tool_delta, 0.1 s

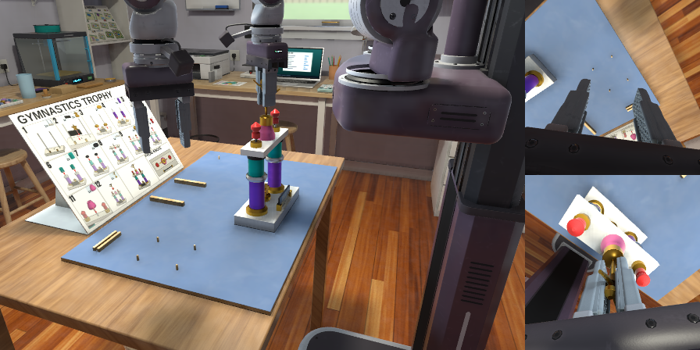R 8 186 842, 0 100 0, -50 0 86, 13. L -157 195 582, 0 100 0, -90 0 -43, 53. Base. Camera 471, 0 40 92, 100 0 0

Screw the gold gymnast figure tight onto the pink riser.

R500500500500500500535 L500500500500500500500 B500500500
